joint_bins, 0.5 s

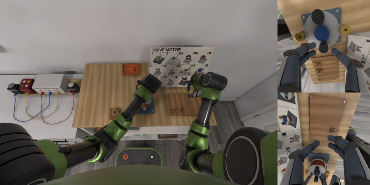R joints 18 -2 121 19 -83 153, 477 -314 1041, 0 0 -100, -98 -22 0, 20, tips 0 -19 145, 12 18 146, -12 18 147. L joints -39 10 99 -17 -74 -154, 488 -76 1004, -1 0 -100, 97 -23 -1, 40, tips 0 29 145, 12 -28 146, -12 -28 146. Torso joints 769. Base. Head 0 62. Camera 98 -2 1755, 47 0 -88, 0 -100 0

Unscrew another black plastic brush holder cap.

128 128 128 128 128 128 41 128 128 128 128 128 128 128 128 128 128 128 125 127 131 129 82 128 128 128 128 128 128 128 128 128 128 128 128 128 128 128
